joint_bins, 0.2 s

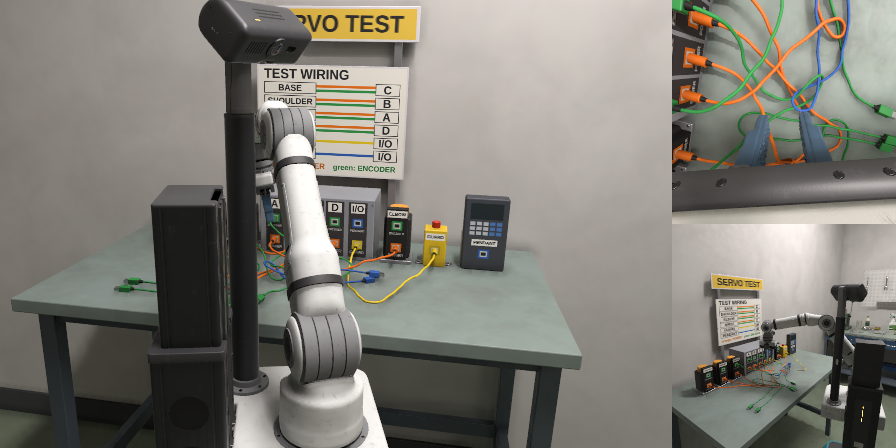R joints -102 32 70 -10 79 99, -32 606 167, 17 2 -99, 8 -100 -1, 30. Torso joints 386. Base. Camera -17 -860 557, 11 96 -27, 99 -10 2

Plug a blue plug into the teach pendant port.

131 118 154 139 113 167 69 128 128 128 128
